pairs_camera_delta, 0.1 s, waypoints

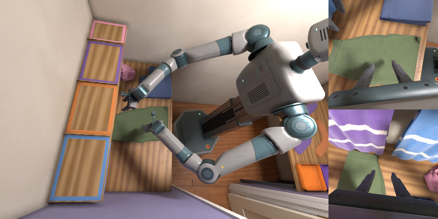R -280 -30 1096, -57 27 77, 2 -94 34, 60. L -111 111 1125, -29 2 96, 92 -27 28, 64. Base. Camera 1202, 17 -34 -92

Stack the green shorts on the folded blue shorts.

R: position x=+0 y=+0 z=+1 rotation rx=-0.2 ry=+0.1 rz=+0.9 | L: position x=-36 y=+57 z=+14 rotation rx=-5.0 ry=+5.2 rz=+11.8 grip=+4 | base forward=+0 left=+0 turn_left=+0.0
